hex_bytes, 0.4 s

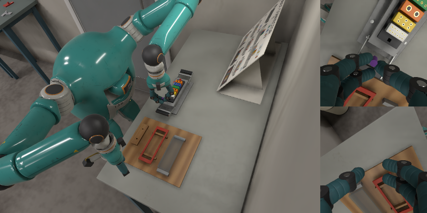R -232 667 282, 0 100 0, -56 0 83, 24, tips 0 -21 146, 12 20 146, -12 20 146. L -99 706 579, 0 100 0, 100 0 2, 0, tips 0 10 145, 12 -9 147, -12 -5 145. Base. Camera 793, -12 79 60, 99 15 0

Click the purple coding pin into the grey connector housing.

800800800800800800CF080080080080080080080080080091190B84E800800800FF4800800800800800800800800800800800800
